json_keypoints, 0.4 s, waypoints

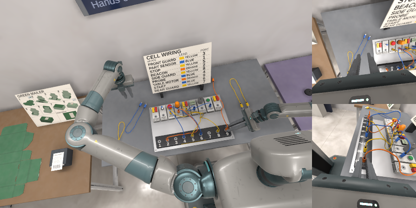R 362 -83 63, 0 75 -66, 100 0 0, 14. L 598 481 276, 1 0 -100, 0 -100 0, 27. Base. Camera 29 250 1163, 47 7 -88, -12 -98 -15
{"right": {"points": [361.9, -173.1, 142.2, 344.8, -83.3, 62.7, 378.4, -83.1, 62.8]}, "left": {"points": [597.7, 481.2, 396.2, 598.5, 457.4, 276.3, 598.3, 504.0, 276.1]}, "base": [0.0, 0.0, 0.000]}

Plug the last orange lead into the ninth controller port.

{"right": {"points": [361.9, -171.8, 134.0, 351.4, -83.1, 53.2, 371.7, -83.2, 53.0]}, "left": {"points": [599.4, 485.5, 396.6, 599.5, 461.2, 276.8, 599.4, 507.8, 276.4]}, "base": [0.0, 0.8, 0.001]}
